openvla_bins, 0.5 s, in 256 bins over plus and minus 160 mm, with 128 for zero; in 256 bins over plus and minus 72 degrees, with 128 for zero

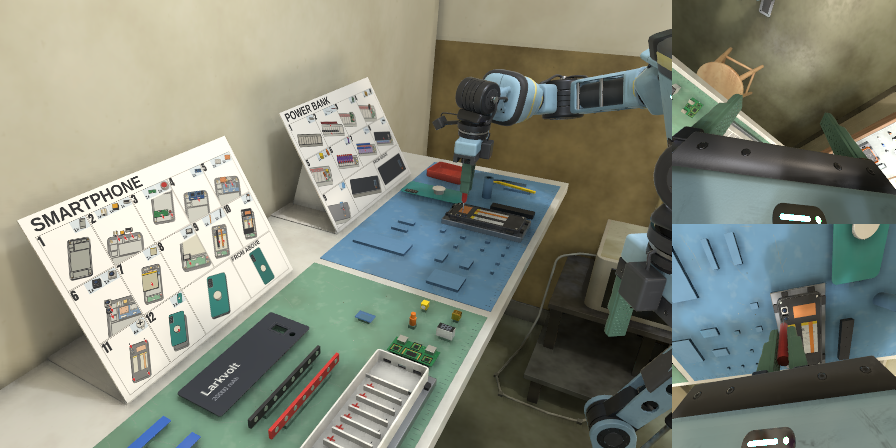R 299 -87 1231, 0 88 47, 47 -41 78, 11. L 318 140 543, 0 89 46, 8 46 -88, 110. Base. Camera 1418, 0 -89 -46

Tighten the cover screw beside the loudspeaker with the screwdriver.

167 138 106 128 95 111 9 128 128 128 128 128 128 255 128 128 128
